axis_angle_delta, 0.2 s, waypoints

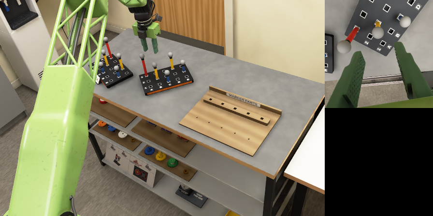R 1016 312 186, 1 -1 -100, -5 -100 1, 44. Base. Camera -50 -443 1034, 60 43 -68, 45 -88 -15

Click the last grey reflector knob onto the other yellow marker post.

position: -1.9 0.0 3.0; rotation: -0.25 0.97 0.03 0.3
base: 0.0 0.0 0.0
